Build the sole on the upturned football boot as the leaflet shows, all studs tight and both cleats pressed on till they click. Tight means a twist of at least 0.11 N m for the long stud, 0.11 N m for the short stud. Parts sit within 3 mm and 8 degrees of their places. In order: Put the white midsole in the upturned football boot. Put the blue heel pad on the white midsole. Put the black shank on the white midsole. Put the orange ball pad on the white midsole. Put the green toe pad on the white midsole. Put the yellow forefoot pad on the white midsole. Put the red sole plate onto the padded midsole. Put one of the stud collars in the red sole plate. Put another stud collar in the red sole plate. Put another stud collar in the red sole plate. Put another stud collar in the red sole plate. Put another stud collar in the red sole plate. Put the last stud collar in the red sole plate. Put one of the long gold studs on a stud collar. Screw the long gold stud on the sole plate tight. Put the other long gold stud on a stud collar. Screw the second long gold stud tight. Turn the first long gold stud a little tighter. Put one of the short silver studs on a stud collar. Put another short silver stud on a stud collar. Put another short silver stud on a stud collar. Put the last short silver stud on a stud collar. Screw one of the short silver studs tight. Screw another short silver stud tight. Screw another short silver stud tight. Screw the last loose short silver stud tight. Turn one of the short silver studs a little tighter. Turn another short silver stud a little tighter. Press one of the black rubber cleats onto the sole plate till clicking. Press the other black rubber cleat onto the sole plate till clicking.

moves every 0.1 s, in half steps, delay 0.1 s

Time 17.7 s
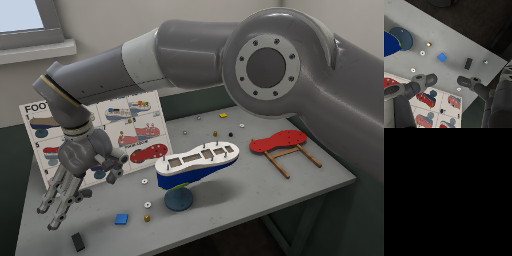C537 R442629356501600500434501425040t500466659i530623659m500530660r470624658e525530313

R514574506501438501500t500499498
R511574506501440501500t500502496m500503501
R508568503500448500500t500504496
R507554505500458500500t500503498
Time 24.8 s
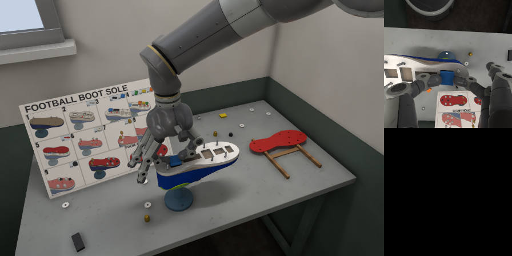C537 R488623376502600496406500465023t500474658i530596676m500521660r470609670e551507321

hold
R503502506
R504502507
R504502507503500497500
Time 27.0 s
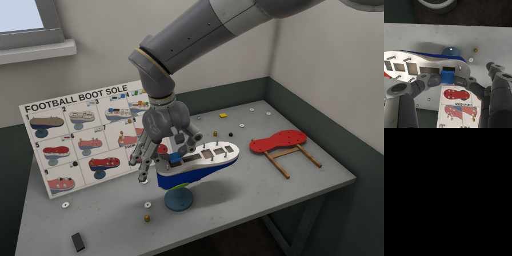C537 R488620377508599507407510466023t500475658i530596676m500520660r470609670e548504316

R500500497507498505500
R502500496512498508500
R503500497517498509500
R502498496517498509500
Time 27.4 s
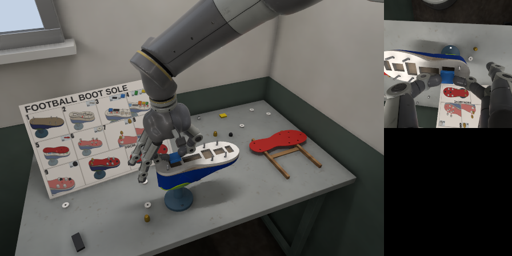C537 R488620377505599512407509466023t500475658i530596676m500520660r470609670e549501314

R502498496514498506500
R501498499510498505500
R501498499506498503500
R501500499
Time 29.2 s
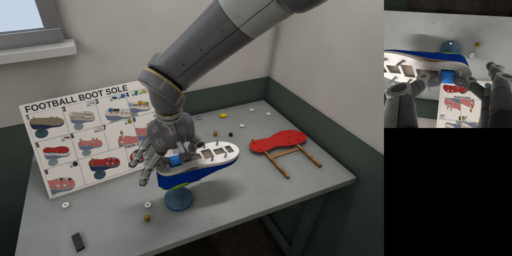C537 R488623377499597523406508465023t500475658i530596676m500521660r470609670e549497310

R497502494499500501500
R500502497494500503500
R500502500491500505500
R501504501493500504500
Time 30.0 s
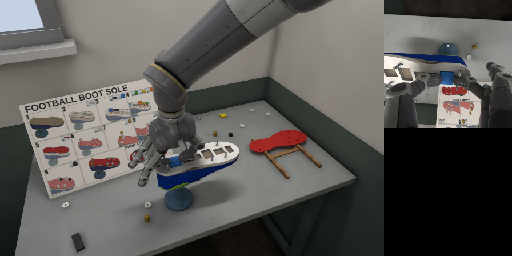C537 R488624376496598517406503465023t500474658i530596676m500520660r470609670e552498313

hold
hold
R501490501497500503500
R501480501494500503500
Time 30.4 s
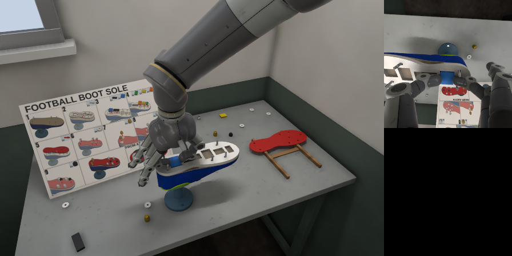C537 R488624376496599517406502465023t500474658i530596676m500520660r470609670e552498313

R501480501493500504500
R501486501493500504500
hold
R500498500
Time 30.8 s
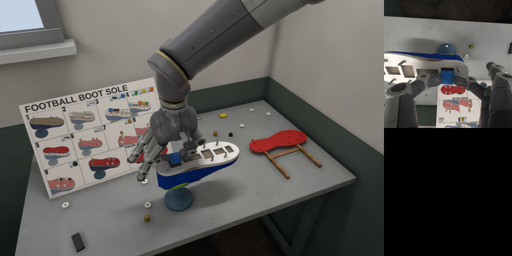C537 R488620377494599512406498465023t500474658i530596676m500520660r470609670e555497315

hold
hold
hold
R500500500493500498500
R500500500488500495500
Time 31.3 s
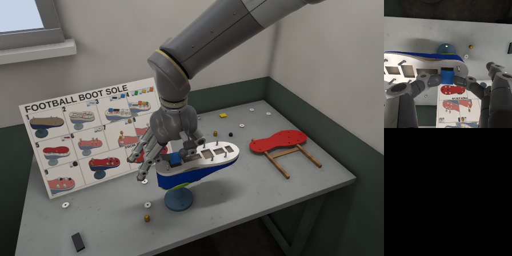C537 R488620376494599512406498465023t500474658i530596676m500520660r470609670e555497315

R500500500483500493500
R499498499482500495500
R499498499483500496500
R500500500490500498500
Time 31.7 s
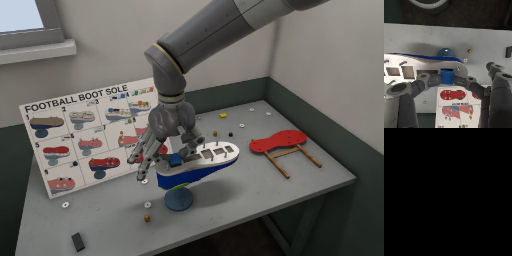C537 R488620376498600500406498465023t500474658i530596676m500520660r470609670e554502319

R501500501496500498500
hold
R500500500
hold
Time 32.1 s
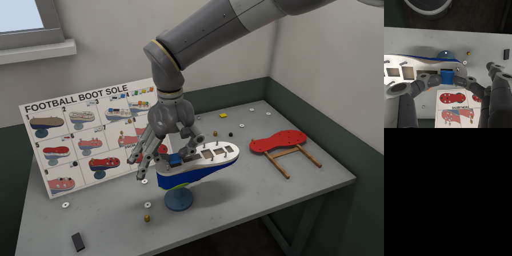C537 R488620376499600496406497465023t500474658i530596676m500520660r470609670e554504321

hold
hold
R500502500
R500506500
R501510501
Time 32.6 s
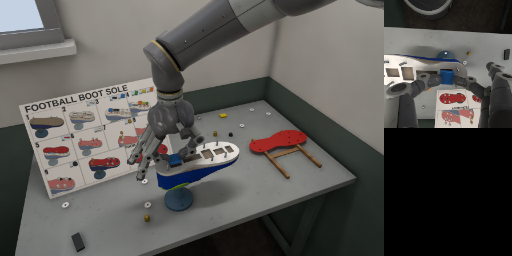C537 R488621376499600496406498465023t500474658i530596676m500520660r470609670e554505321

R501512501499498501500
R500510500
R500508500500500500500
R500504500
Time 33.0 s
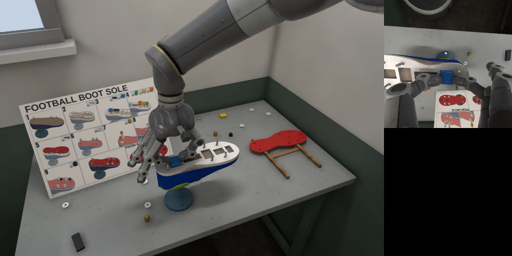C537 R488623376499600495407497465023t500474658i530596676m500520660r470609670e554506322

R501502501
R504502504
R503502506
R503502506501500499500
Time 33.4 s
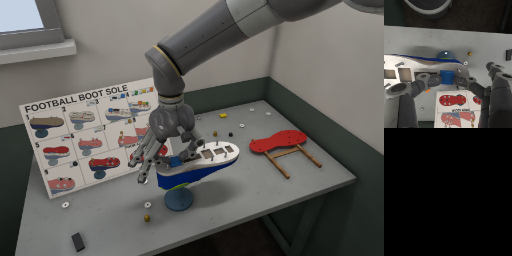C537 R488623377499600495406497465023t500475658i530596676m500521661r470609670e553506322

R501502501506500497500
R499502499509500498500
R499504499507500496500
R500502497
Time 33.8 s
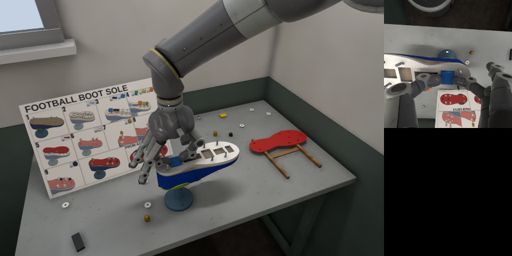C537 R488624377500600499406500465023t500475658i530596676m500521661r470609670e552506321

R500500497501500499500
R500500500
R500500500
hold
hold
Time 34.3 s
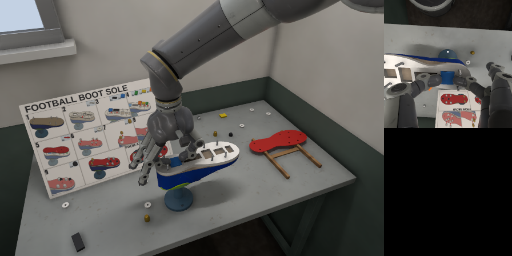C537 R488624377502600500406502465023t500475658i530596676m500521661r470609670e551505320

Rt500503499i500499500m500495498
Rt500501500i500499500m500499500
Rt500499500i500501500m500501500
Rt500497500i500501500m500503500
Rt500496500m500504500
Rt500494500i500510494m500508500r500506496
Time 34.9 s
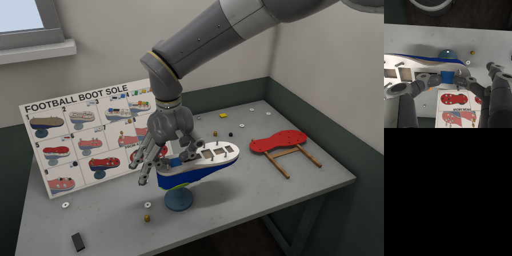C537 R488624377502600500406502465024t500474658i530596676m500521661r470609670e551505320

Ri500516491r500507495
Ri500516490m500504499
Ri500516489r500505496
Ri500513490r500505495
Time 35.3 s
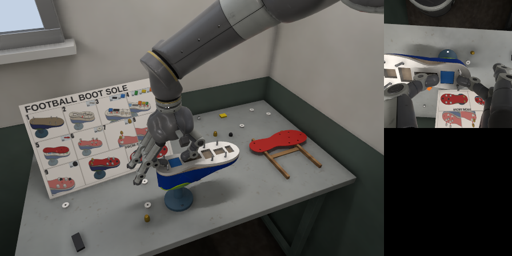C537 R488624377502600500406502465036t500469658i530608670m500528661r470613667e551505320

Ri500510492r500505496
Rt500501500i500506495r500507495
Rt500501500r500506495
Rr500505496
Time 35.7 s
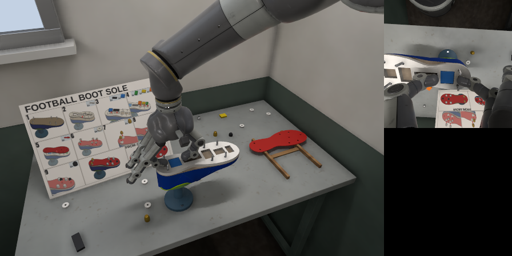C537 R488624377502600500406502465037t500468658i530623659m500529660r470617663e551505320

Rr500505496
R500494500t500505500m500495500r500506495
R497478497t500503499i500499501m500495499r500503497
R486462491t500501500i500500499m500499500r500502498
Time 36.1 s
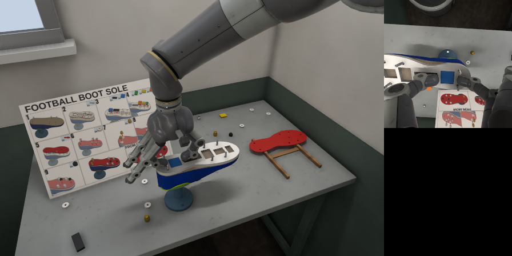C537 R488624377502600500406502465035t500470658i530624657m500528660r470623659e552505320

R456462475501496501500t500501499i500499500m500497499
R427468461503492503500t500506497i500496503m500489495r500499500
R410474451504490504500t500502500i500502499m500499500r500503497
R406482450504490504500t500504499i500499501m500495499r500502498
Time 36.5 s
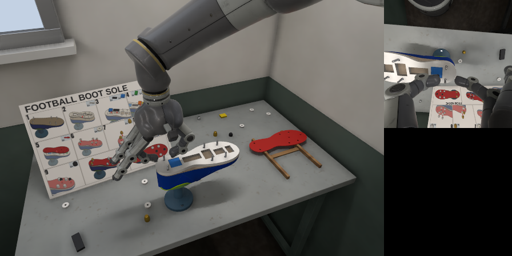C537 R479616372500600501407501462027t500473657i530623658m500522658r470621661e549503316

R405500451504492504500t500499501i500502498m500505503r500506495
R408520454504492504500t500499501r500503497
R412538456504490504500t500499501i500503497r500505496
R419550458504490504500i500503497r500503497
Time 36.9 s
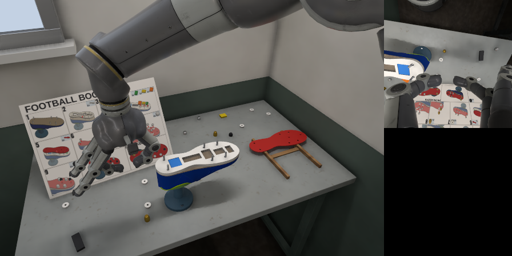C537 R458616361497600504410499456025t500474657i530620661m500522659r470622660e539508312

R424562461504492504500
R430572464503492506500i500503497
R434578465504490507500i500503497
R439580466504490507500i500503497
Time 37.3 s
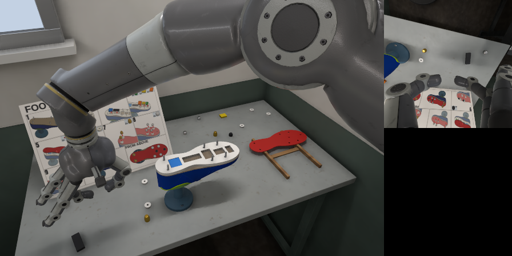C537 R441629352494600506413498450027t500474658i530618663m500524660r470624657e527521310

R441580467504490507500
R443578470504492507500
R452570473503492506500
R461556478503494506500
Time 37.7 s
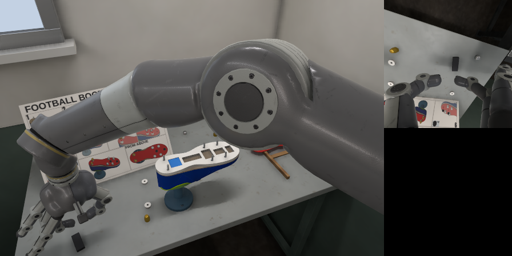C537 R428647344490599508417496444027t500474658i530616665m500524660r470625657e518536307

R474536486501496504500i500506495
R486520494
hold
R500500500501500501500i500505496
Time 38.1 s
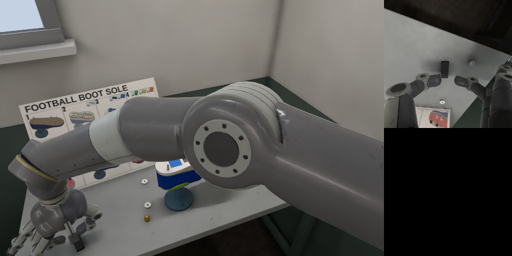C537 R421656341488599508419495441027t500474658i530617663m500524660r470625657e514546304

R500500500i500505496
Ri500505496
Ri500504496
hold
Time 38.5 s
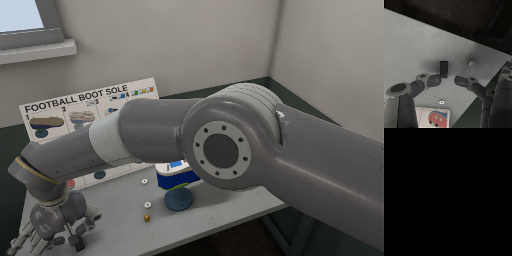C537 R421656341488599508419495441027t500474658i530621660m500524660r470625657e514546304

hold
R509508498503500497500
R516516494503500494500
R516526491503500494500
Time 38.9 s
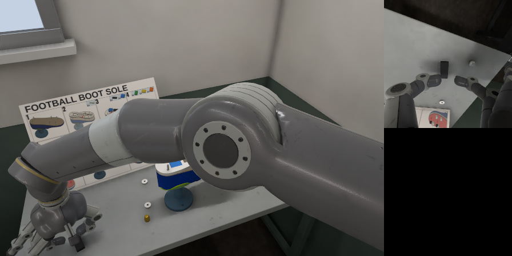C537 R421656341488599509419495441027t500474658i530624657m500524660r470625657e514546304

R510532493503502494500
R504528496
R501518499
R500508500
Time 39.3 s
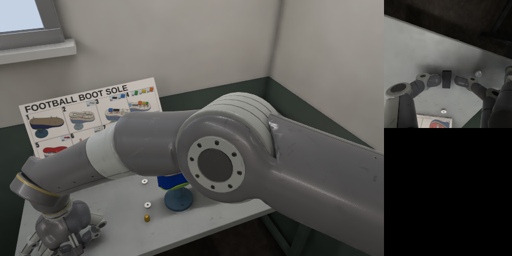C537 R424662339492599511419500442027t500474658i530624657m500524660r470625657e512549302

hold
R500500500
hold
hold
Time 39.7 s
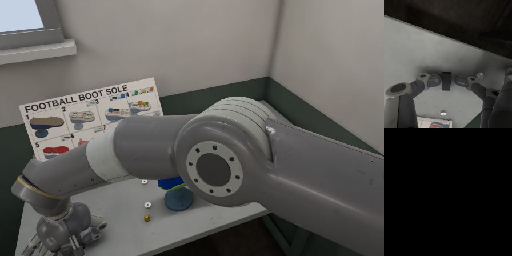C537 R424664339492599511419500442027t500474658i530624657m500524660r470625657e512550302

hold
Rt500505500m500495500
hold
Rt500505500m500495500
Rt500504500m500495500
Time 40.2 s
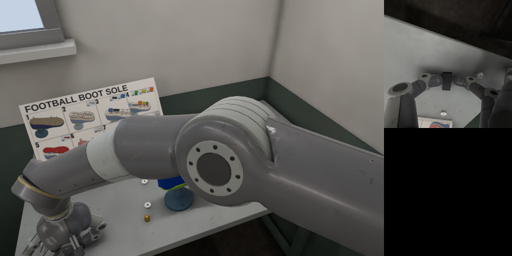C537 R424664339492599511419500442021t500477658i530624657m500520660r470625657e512549302

Rm500495500
Rt500498500m500499500
Rt500500499i500498502m500498498r500498502
Rt500501498i500494505m500496497r500493506
Ri500493506
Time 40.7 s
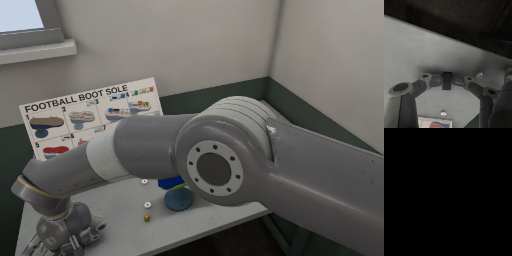C537 R424664339492599511419500442016t500478658i530624658m500517660r470624658e512549302

Rt500503499i500492506m500496499r500492506
Ri500492506r500492506
Rt500503499i500492506m500496499r500492506
Rt500504499i500492506m500495499r500492505
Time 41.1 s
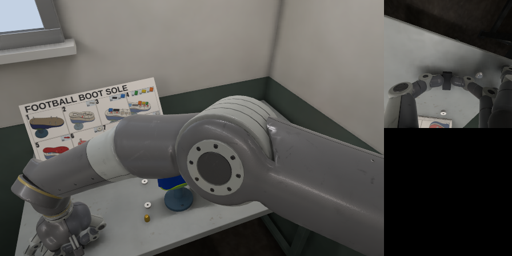C537 R424663339492599511419500442014t500479657i530618662m500516659r470614665e512549302

R503496500m500495498r500492505
R504484502i500492506r500492505
R512468508501508499500t500504498i500492505m500494497r500492505
R526450514500524500500i500492505r500492504
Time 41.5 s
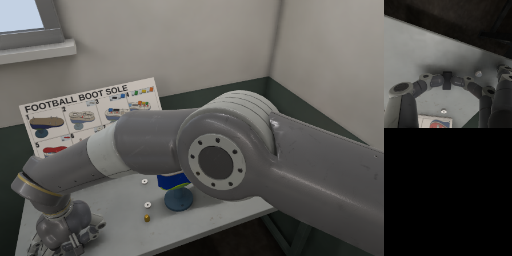C537 R425661340492599511418500442013t500479658i530611667m500516660r470605672e513548303

R541436522499538501500i500492505
R551428530499546501500i500492505r500496502
R554422533500550500500i500492505r500496502
R554420530499550499500
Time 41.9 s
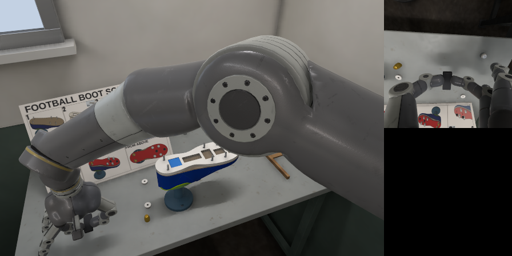C537 R434647345494599513405498469013t500479658i530602673m500516660r470598675e517533304

R557420530497550500500
R559422533499550501500
R562426539499550501500
R563428537499550501500
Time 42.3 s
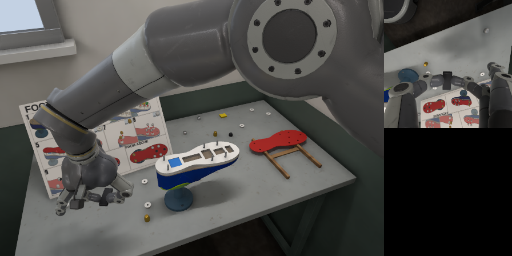C537 R446630352497599514400496507013t500479658i530598676m500516660r470595676e525517303

R567434539499550499500
R570440542499550499500
R576448545499550501500
R582458550500550500500
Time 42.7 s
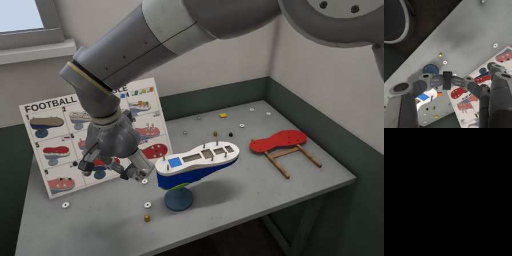C537 R461616361501599513410495544013t500479658i530598676m500516660r470595676e533506302

R587470548500550500500e527472497
R585486547500550500500
R585498547500550500500
R587504548500550500500
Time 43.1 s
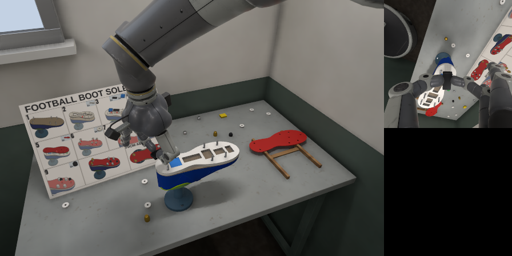C537 R480611372505599512434494575013t500479658i530598676m500516660r470595676e540499302

R576514542500544500500
R559526530500536500500
R539530519501526499500
R517526509503516500500
